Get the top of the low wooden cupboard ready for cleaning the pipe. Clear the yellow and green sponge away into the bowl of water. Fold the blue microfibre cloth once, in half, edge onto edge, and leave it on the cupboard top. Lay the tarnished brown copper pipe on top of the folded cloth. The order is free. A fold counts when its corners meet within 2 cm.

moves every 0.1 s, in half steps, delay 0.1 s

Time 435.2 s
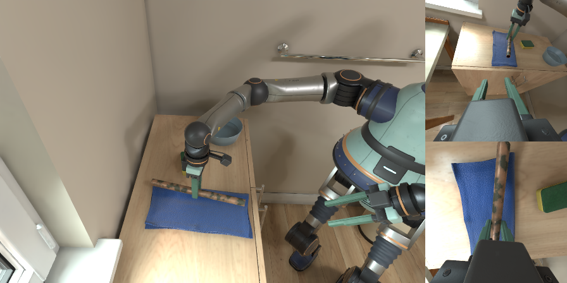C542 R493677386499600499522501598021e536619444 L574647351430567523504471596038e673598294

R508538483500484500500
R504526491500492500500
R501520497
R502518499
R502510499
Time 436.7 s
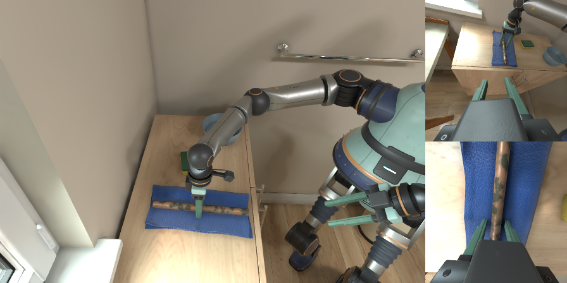C542 R495687381500600500508500600040e537624439 L574647351430567523504471596038e673598294

R481454496500496512495
R461470494499492522492
R446486494499490529500
R436498493500488533486
R433504491500486533500
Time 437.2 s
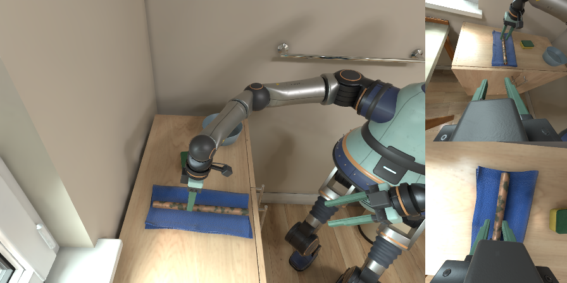C542 R486679379483599499502502600023e536620439 L574647351430567523504471596038e673598294

R434506489498486534493
R434504489499488536500
R434502489499488536495
R436504488499486536500
R439504489498486534495
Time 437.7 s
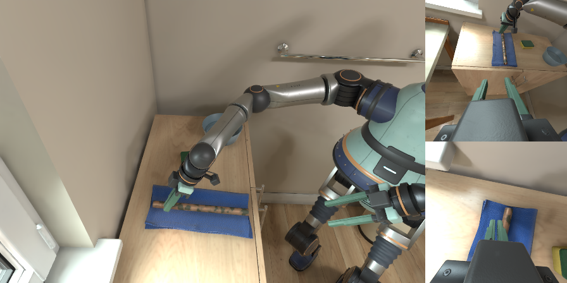C542 R468680376453588493489502599005e537622439 L574647351430567523504471596038e673598294

R446506489499490529500
R458510486501492523500
R468520480500494514500
R478528476
R487526472
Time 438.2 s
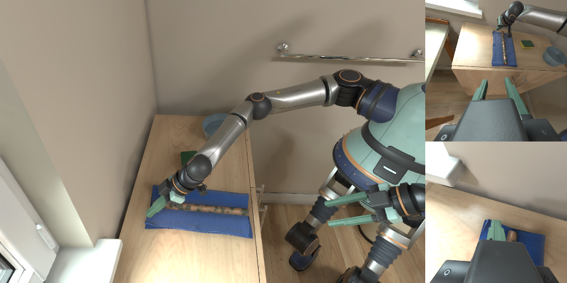C542 R456684371436576488481500598000e538625435 L574647351430567523504471596038e673598294

R496520474
R499510487
R500500496
R501482502
R507462503500500500519
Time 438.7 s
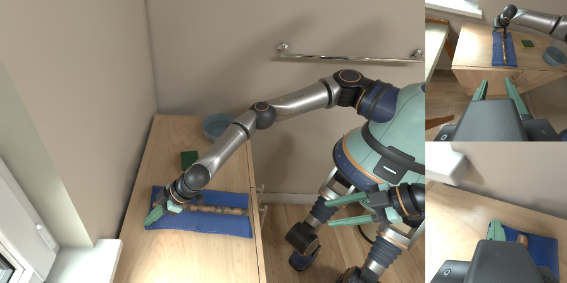C542 R455687367436576488481500598000e540628426 L574647351430567523504471596038e673598294

R518448514
R532442525500500500527
R531450527
R526462522
R515480512
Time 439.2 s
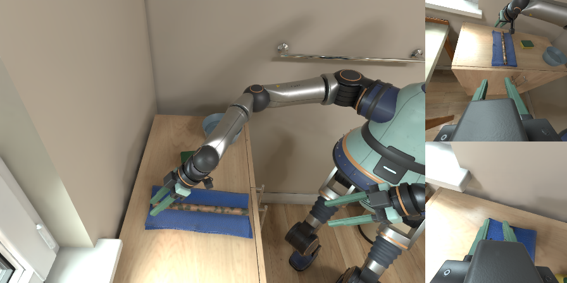C542 R461673372436576488481500598030e537621439 L575647351430567523504471596038e673598294

hold
hold
hold
R504500510498508497503e498492501
R507498519497514495507 Le500492504
R511496529493522493500
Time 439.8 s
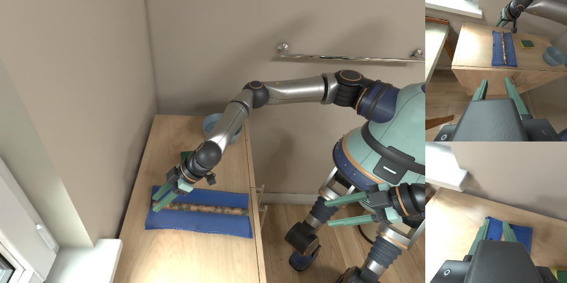C542 R463672374437577489483500599031e536619442 L574647351430567523504471596038e673598294

R513496536491528489505
R515496543490530488500
R517496541490532488505
R515496543491532486500
R516498540491530486505
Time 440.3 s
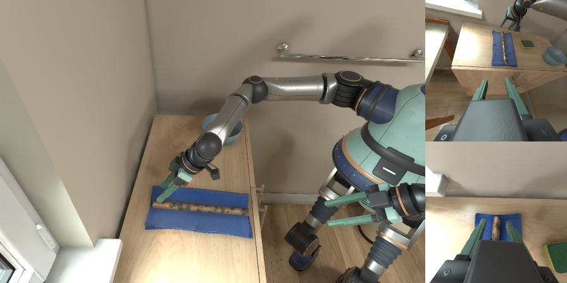C542 R466671384443582498509509599047e536618447 L574647351430567523504471596038e673597295

R517498541490532488500
R517496541490532488505
R517496541491532486500
R516498540491530486505
R517496541490532488500
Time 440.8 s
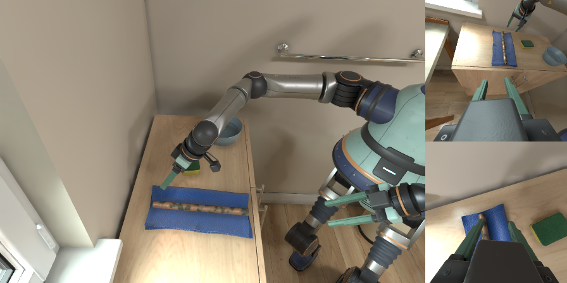C542 R471670395454589506539514591057e536617452 L574647351430567523504471596038e673597295

R517496541490532488505
R517496539491532486500
R517498539491532486505
R517498539490532488500
R517498539490532488505
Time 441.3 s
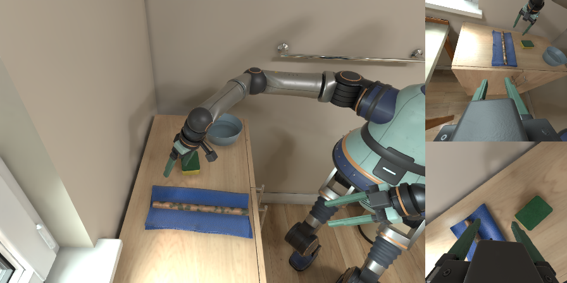C542 R475669406468594510566515573072e536616458 L574647351430567523504471596038e673597295

R516500537491532486500
R515502535491530486503
R515504535490530488500
R516506537490532488500
R518508536490532488500
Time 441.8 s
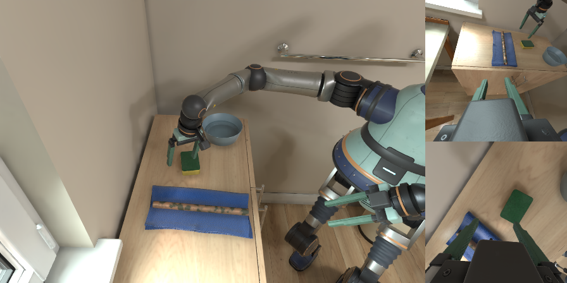C542 R479669417483598508586511549080e538616465 L574647351430567523504471596038e673597295

R517508539490532488500
R517512539491530486500
R517514534493528488500
R512512526492524491500
R509508518494516494500
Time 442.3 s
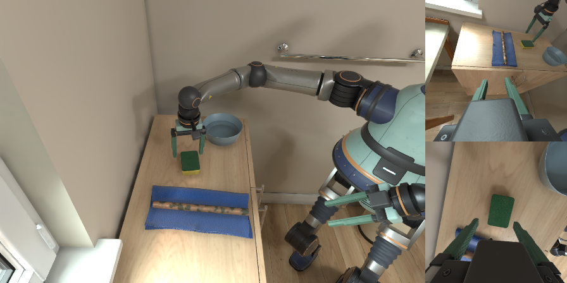C542 R484672427497600503598503521080e540618472 L574647351430567523504471596038e673597295

R504504510498508497500
hold
R500500500
R500500500500500500500
R500504500
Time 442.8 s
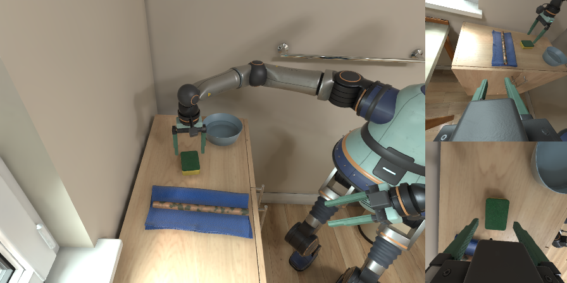C542 R485673429500600500599500514080e540618474 L574647351430567523504471596038e673597295

R501518502
R502532506
R502538506500498500500
R502538503
R501536502
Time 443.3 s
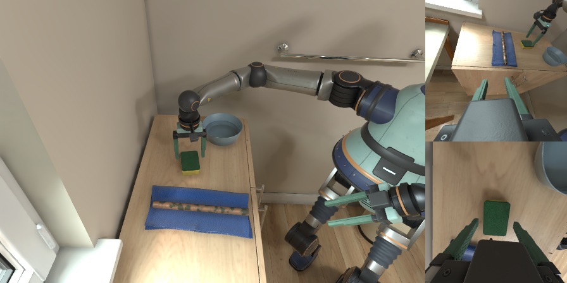C542 R485680430500600500599500514080e541620475 L574647351430567523504471596038e673597295

R498534501
R500534500
R500528500
R500518500
R500506500
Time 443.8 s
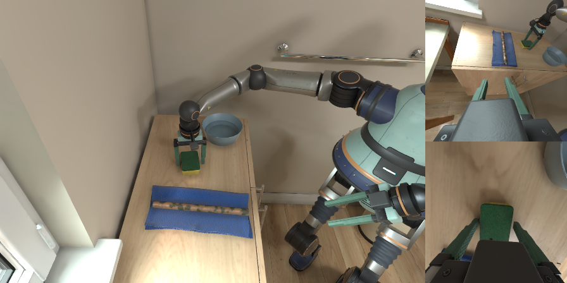C542 R485688430500600500599500514080e541622475 L574647351430567523504471596038e673597295

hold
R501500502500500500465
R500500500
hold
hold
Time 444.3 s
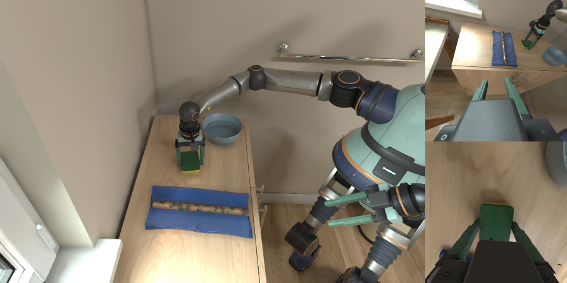C542 R485689430500600500599500515066e541622475 L574647351430567523504471596038e673597295

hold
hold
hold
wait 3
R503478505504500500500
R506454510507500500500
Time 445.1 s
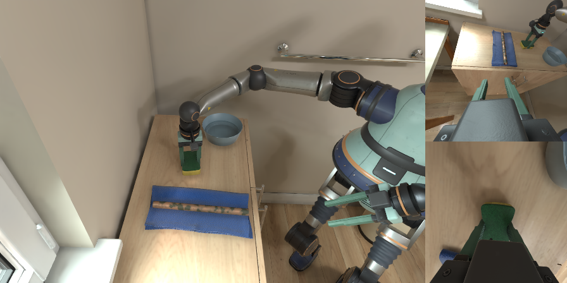C542 R485689430500600500599500515047e541622475 L574647351430567523504471596038e673597295

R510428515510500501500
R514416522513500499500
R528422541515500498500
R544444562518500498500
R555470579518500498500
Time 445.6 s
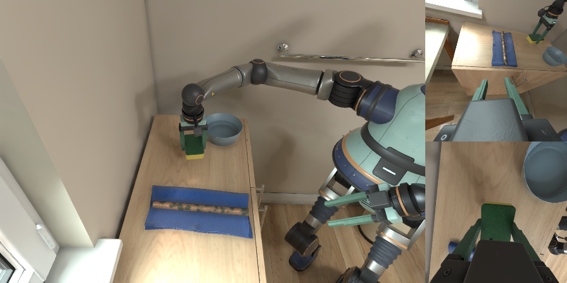C542 R489671436500599510599498515062e542617478 L574647351430567523504471596038e673597295

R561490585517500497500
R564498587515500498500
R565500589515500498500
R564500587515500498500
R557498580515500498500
